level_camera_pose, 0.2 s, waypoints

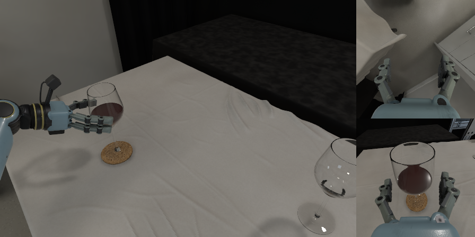R -224 404 549, 78 35 52, 55 0 -83, 104. L -893 499 734, 0 100 -2, -100 0 9, 104. Camera 569, -3 62 79, 100 4 0
R444601387578535552555500417104 L277625434500600498400500509104

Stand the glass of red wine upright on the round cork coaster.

R437598379578535552555500417104 L277625433500600497400500508104
